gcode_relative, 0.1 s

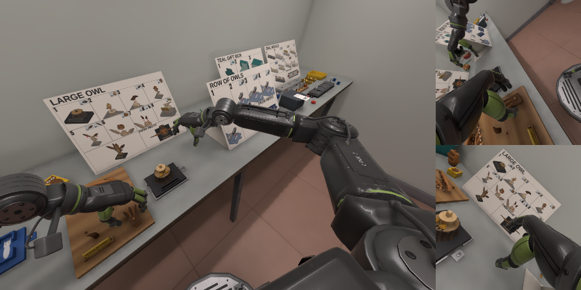R 592 -90 102, 24 20 -95, 73 61 31, 78, tips 15 1 125, 24 93 126, 7 93 126, -10 41 65, -21 39 59. L 365 124 67, -1 -1 -100, -35 94 0, 48, tips 15 -15 125, 23 -78 125, 6 -78 125, -10 -40 66, -21 -39 60. Base. Camera 99 -31 503, 68 -27 -68, -37 -93 0

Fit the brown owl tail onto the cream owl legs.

T1 G91 G1 X0.0 Y0.0 Z0.0 A0.0 B0.0 C0.0 S77.4
T2 G91 G1 X-0.4 Y0.0 Z-6.6 A0.0 B0.0 C0.0 S47.8
